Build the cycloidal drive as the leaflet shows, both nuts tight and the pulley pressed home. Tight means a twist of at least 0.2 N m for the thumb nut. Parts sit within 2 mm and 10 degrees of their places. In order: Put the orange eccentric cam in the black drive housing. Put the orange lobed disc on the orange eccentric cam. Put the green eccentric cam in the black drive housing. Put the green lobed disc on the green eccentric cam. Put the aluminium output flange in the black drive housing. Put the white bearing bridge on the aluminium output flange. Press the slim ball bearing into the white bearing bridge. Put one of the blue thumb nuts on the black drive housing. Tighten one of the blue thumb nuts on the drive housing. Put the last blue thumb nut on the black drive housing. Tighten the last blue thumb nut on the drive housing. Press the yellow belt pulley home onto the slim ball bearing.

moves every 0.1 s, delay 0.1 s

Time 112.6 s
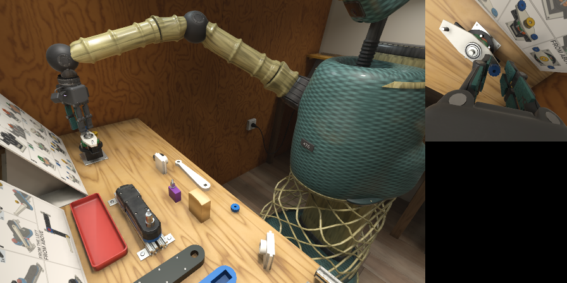C530 R385592436501600500410501543030e485512498

R506501495
R512499510
R513499521
R515498525e508491530
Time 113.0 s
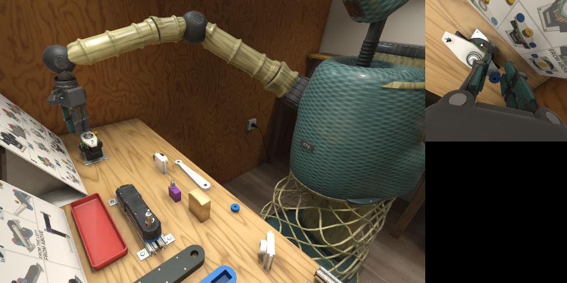C530 R386593434500600501410499543031e485511497

R512498522
R504498514
R496498504
R490500490
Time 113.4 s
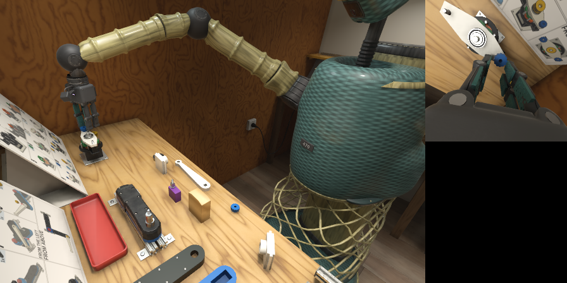C530 R390592443499600500410499543029e487508507

R488501479
R487501474
R490501476
R498500484
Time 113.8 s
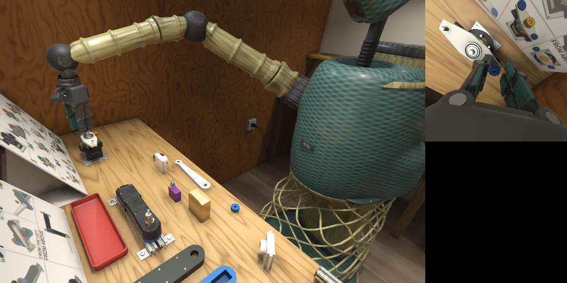C530 R385592436501600500410501543031e485512498

R506500496
R511499510
R513499520
R515499525e508491531
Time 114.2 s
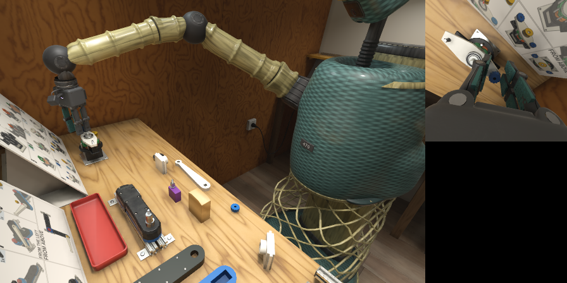C530 R386593434500600500410500543030e485511497

R513498523
R504498515
R495498504
R490500489
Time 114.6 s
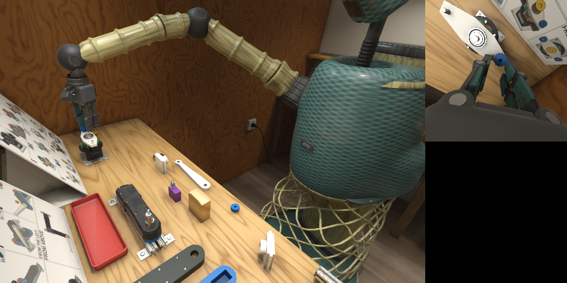C530 R390593443499600500410499543029e487508507

R488501479
R487501475
R490501477
R498500484
